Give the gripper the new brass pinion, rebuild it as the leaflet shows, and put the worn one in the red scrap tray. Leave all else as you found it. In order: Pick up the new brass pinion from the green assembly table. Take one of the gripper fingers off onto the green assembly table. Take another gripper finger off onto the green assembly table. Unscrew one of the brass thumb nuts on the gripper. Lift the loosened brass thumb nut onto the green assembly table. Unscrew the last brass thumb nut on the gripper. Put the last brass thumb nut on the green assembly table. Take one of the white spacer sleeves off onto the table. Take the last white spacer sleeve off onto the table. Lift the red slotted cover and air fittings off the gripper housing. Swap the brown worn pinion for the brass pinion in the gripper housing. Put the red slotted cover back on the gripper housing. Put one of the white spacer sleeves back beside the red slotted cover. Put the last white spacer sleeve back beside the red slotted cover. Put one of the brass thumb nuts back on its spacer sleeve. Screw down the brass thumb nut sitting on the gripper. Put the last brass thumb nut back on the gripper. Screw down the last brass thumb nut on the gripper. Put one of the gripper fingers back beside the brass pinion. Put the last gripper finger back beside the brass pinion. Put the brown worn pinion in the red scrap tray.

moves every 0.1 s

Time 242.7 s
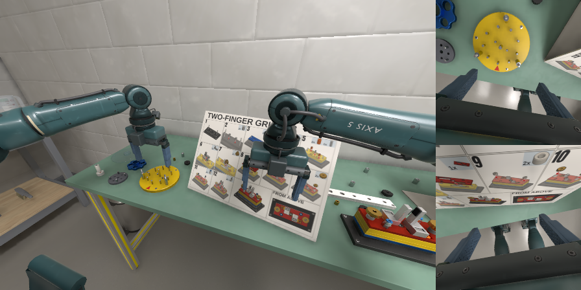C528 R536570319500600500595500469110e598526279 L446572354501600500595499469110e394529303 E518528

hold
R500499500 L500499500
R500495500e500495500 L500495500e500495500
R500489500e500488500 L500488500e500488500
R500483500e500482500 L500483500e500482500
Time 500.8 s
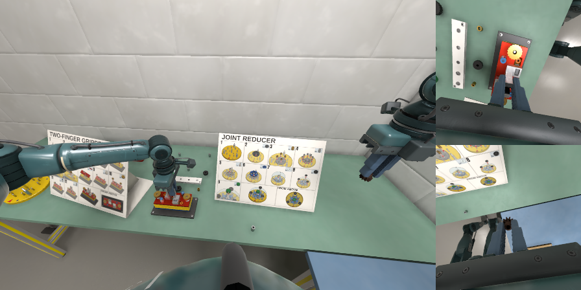C538 R598570311500600500600500491013e635534249 L459622333500600499492499400013e396551298 E505538

hold
hold
L501500500
L501502500
L501505500
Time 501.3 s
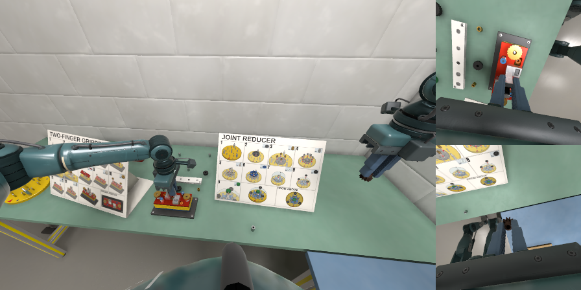C538 R598570311500600500600500491013e635534249 L459622334500600499492499400013e396551298 E505538

L500507500
L500509500
L500512500
L500514499
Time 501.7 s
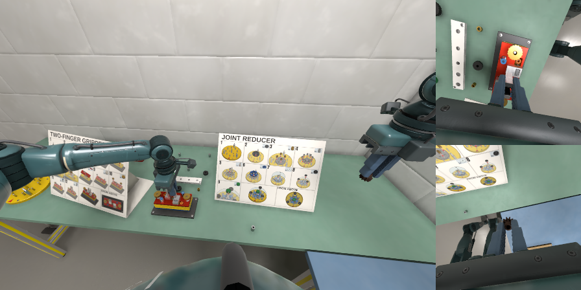C538 R598570311500600500600500491013e635534249 L459622334500600499492499400013e396552299 E505538

hold
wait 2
L500511499
L500508499
L500505499
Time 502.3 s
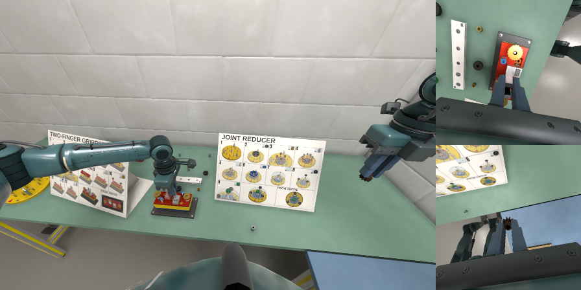C538 R598570311500600500600500491013e635534249 L459622334500600499492499400013e396552299 E505538

L500503499
L500500499
L500498499
hold
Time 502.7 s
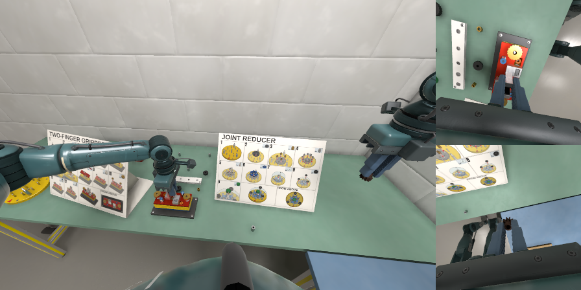C538 R598570311500600500600500491013e635534248 L459622333500600499492499400013e396552298 E505538

L500498500
hold
hold
L500500500
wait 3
L500500500500500500515
hold
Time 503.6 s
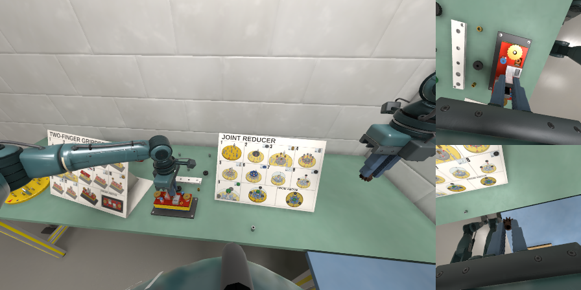C538 R598570311500600500600500491013e635534249 L459622333500600499492499400013e396552298 E505538

hold
hold
hold
hold
L499489499500499500500
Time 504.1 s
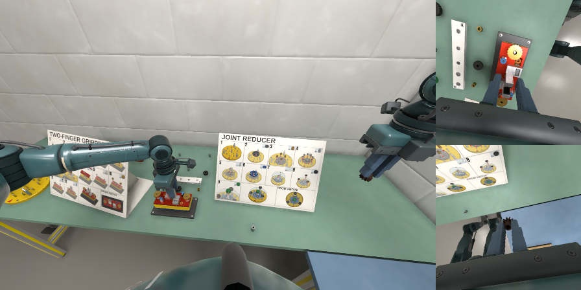C538 R598570311500600500600500491013e635534249 L459622333500600499492499400028e396552298 E505538

L497477499500496500500
L488467499500485500500
L478462497500472500500
L471458495500464500500
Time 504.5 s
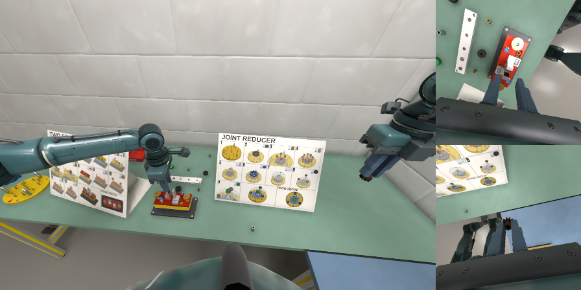C538 R598570311500600500600500491013e634534248 L454609333500600499513499401028e391547294 E505538

L468458494500460501500
L467458495500458501500
Re500500500 L467458495500458500500e482483476
L466457494500458500500
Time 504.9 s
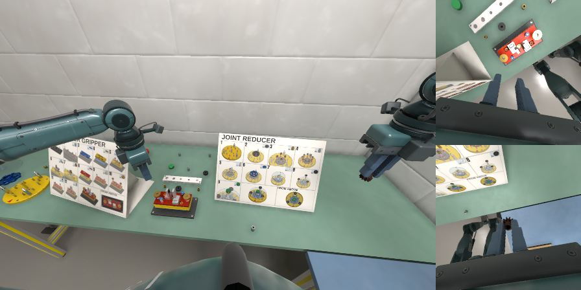C538 R598570311500600500600500491013e635534248 L441592330500600500566500425028e382541284 E505538

L467457494500458500500
L469461495499461500500
L472465496499464501500
L478473497500472501500
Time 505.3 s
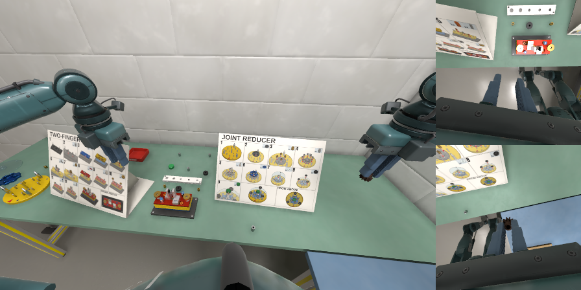C538 R598570311500600500600500491013e635534249 L428575328500600500596500473028e377537276 E505538

L485481498500481500500
L492490499500490500500
hold
L500500500
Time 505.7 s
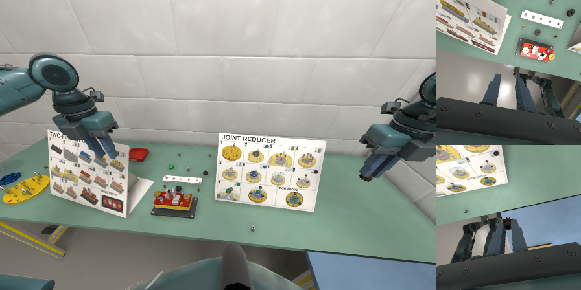C538 R598570311500600500600500491013e635534249 L424570327500600500600500491028e376536274 E505538

hold
hold
B501502503
B503505507
B506509513
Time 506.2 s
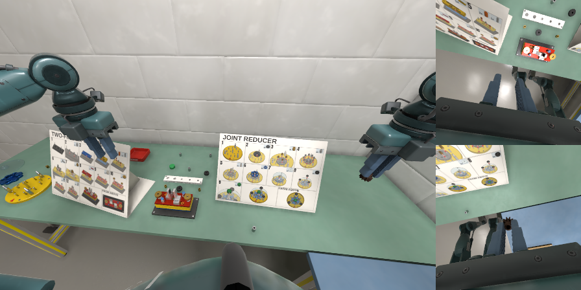C538 R598571311500600500600500491013e634534249 L423570327500600500600500491028e376536274 E505538

B509513518
B511517523
B513521528
B515524533
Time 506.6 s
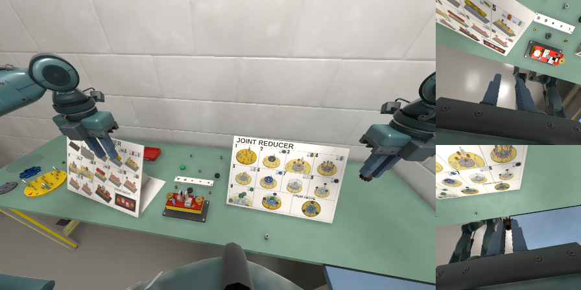C538 R598571311500600500600500491013e634534249 L424570327500600500600500490028e376536274 E505538

B516527537
B518531541
B519533545
B521535548
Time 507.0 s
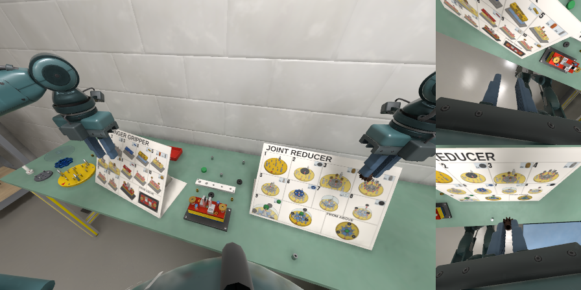C538 R598570311500600500600500491013e634534249 L424570327500600500600500490028e376536274 E505538

B522537550
B523538552
B523540554
B524541556
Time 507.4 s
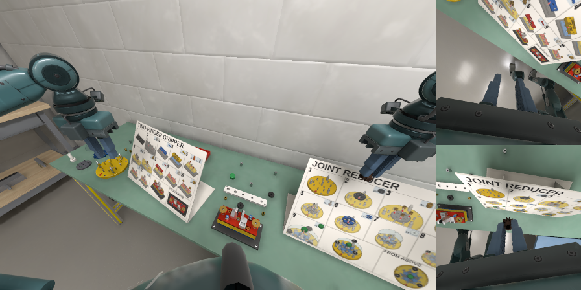C538 R598571311500600500600500491013e632534253 L424570327500600500600500490028e373536273 E505538

B524542556
B524541555
B524541555
B524540555
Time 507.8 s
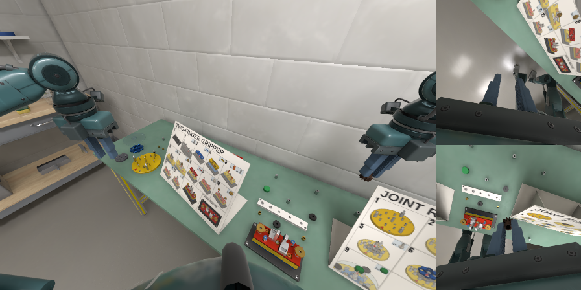C538 R598571311500600500600500491013e634534249 L424570327500600500600500490028e376536274 E505538

B523539553
B522538551
B520536548
B519533545
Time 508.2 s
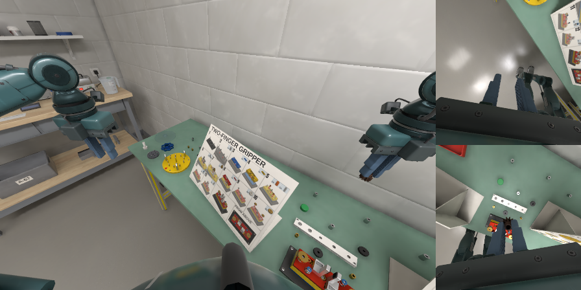C538 R598570311500600500600500491013e635534248 L424570327500600500600500490028e376536274 E505538

B518530541
B517527538
B515525534
B513521530
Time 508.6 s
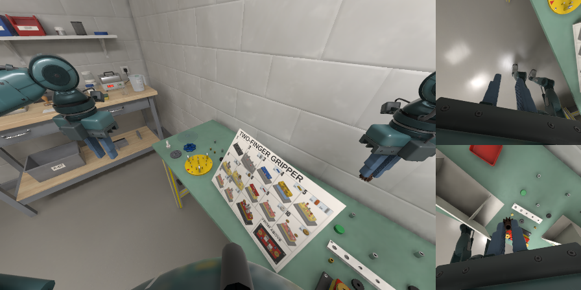C538 R598570311500600500600500491013e635534248 L424570327500600500600500490028e376536273 E505538

B511518524
B509514519
B507510514
B504506509
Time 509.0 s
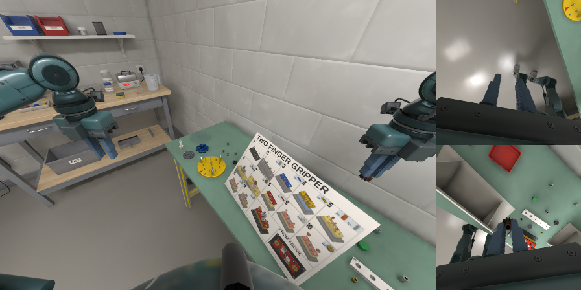C538 R598570311500600500600500491013e635534248 L424570327500600500600500490028e376536274 E505538

hold
hold
hold
hold
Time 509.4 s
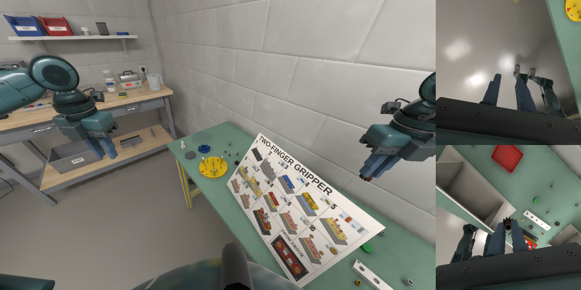C538 R598570311500600500600500491013e635534249 L424570327500600500600500490028e376536274 E505538

hold
hold
hold
E497500
E479504
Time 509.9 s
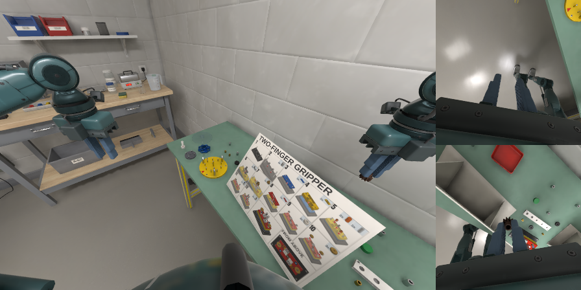C538 R598570311500600500600500491013e635534249 L423570327500600500600500491028e376536274 E505538

E449511
E420517
E406521
E413519
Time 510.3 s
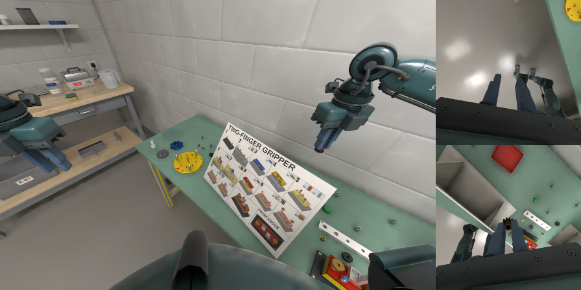C542 R573569334500600500598500517013e625533283 L401569303500600500599500517028e369535239 E490541

E441513
hold
hold
hold
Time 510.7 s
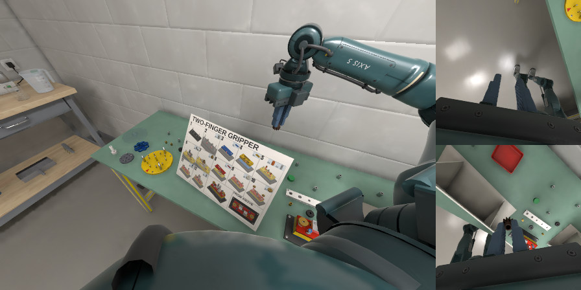C544 R550568347500600500593500537013e611532307 L388568282500600500593500537028e370534213 E478544

hold
hold
hold
R499508507500502500500
R498518514500505500500
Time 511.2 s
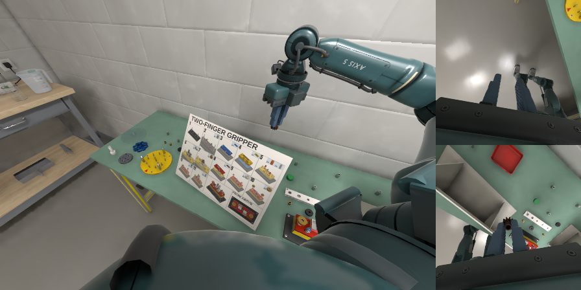C544 R550570349500600500594500535013e611532308 L388568281500600500593500537028e370534213 E478544

R497529523500508500500
R497535529500510500500
R496540532500511500500
R496542534501512500500
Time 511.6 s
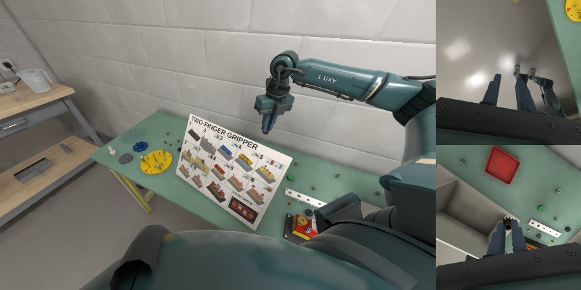C544 R548586361501600499598500521013e607535313 L388568281500600500593500537028e370534212 E478544

R496543535501513500500
R496543535501513500500
R496543535501512500500e478509517
R496544535501512500500
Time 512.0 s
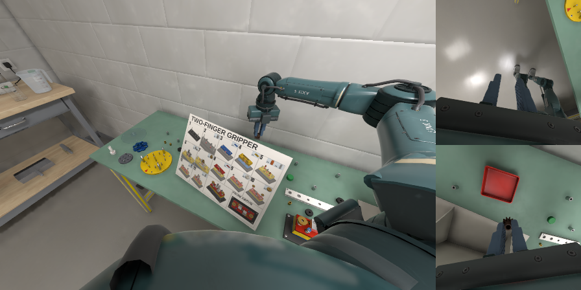C544 R547604375501600499600499503013e598539320 L388568281500600500593500537028e370534212 E478544

R496544533501512501500
R496545531501511500500
R497544526501509500500
R497543520501507500500
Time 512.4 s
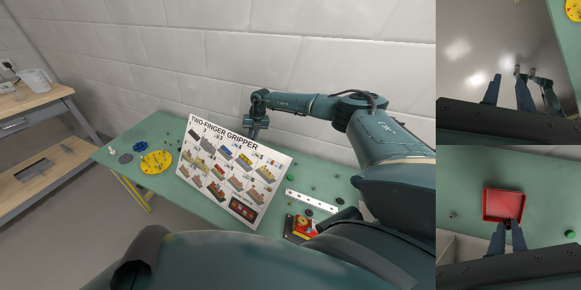C544 R546620386500600499599500490013e586547326 L388568281500600500593500537028e370534212 E478544

R498535512501504500500
R499524506501502500500
R499512502
R500504500
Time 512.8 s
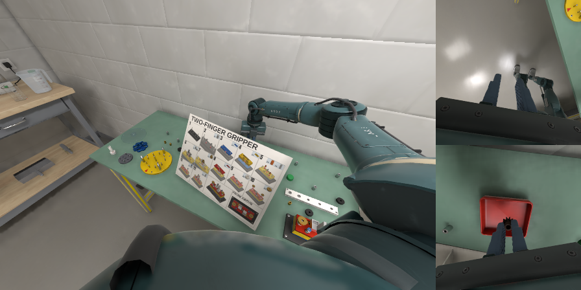C544 R545631390500600500599500486013e580553328 L388568281500600500593500537028e370534212 E478544

hold
R500500500
R499502500
R496510499
R494519498
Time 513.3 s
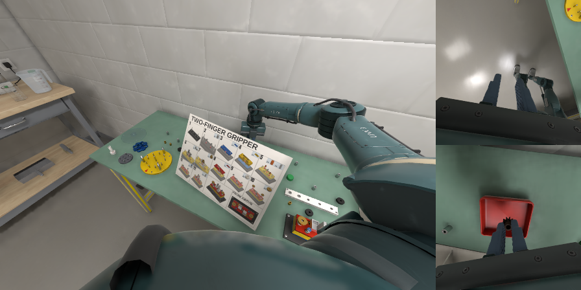C544 R544633389500600500599500486013e580553328 L388568281500600500593500537028e370534212 E478544

R495522498
R498521499
R499516500
R499511500
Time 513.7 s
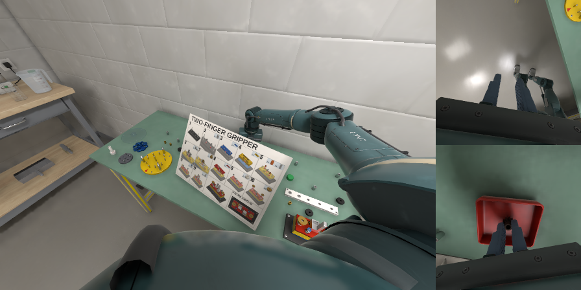C544 R543641389500600500599500486013e576558328 L388568281500600500593500537028e370534212 E478544

R500505500
hold
hold
R500502499500500500510
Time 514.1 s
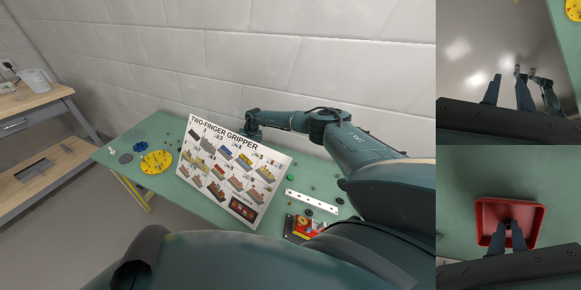C544 R543642389500600500599500486013e576558328 L388568281500600500593500537028e370534213 E478544

hold
hold
hold
R500498500
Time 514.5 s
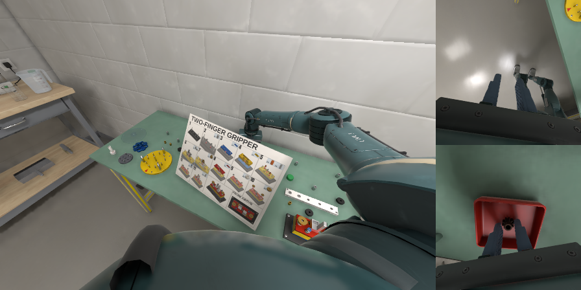C544 R543643389500600500599500486023e576558328 L388568281500600500593500537028e370534212 E478544

R500490500
R500479501
R500466501
R500456500499500500540
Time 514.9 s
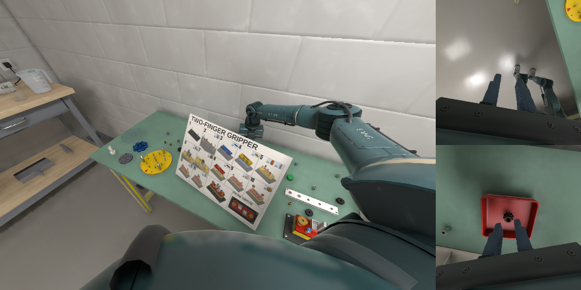C544 R543635389500600500599500486023e579554328 L388568281500600500593500537028e370534212 E478544

R500450500499500500540
R500449500500500500540
R500451501500500500538
R500455501
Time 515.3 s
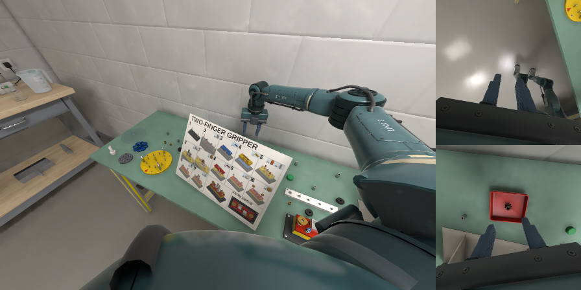C544 R543611389500600500599500486054e584545327 L388568281500600500593500537028e370534212 E478544

R500466500
R500476500e502486500
R500488500e500491500
hold
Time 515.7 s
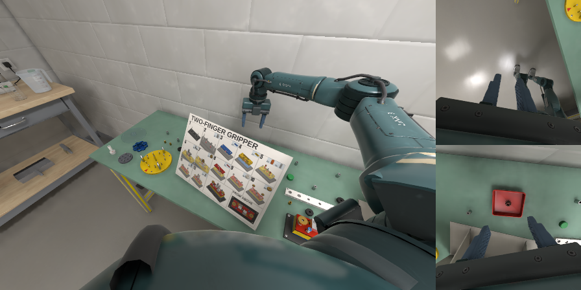C544 R543602389500600500599500486069e585539327 L388567281500600500593500537028e370533213 E478544

hold
hold
hold
hold
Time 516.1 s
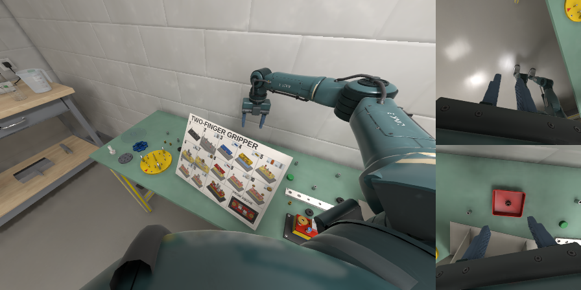C544 R543602389500600500599500486069e585539327 L388567281500600500593500537028e370533213 E478544

hold
hold
hold
hold
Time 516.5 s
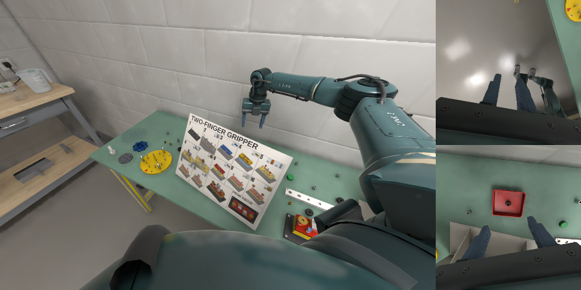C544 R543602389500600500599500486069e585539327 L388567281500600500593500537028e370533213 E478544

done
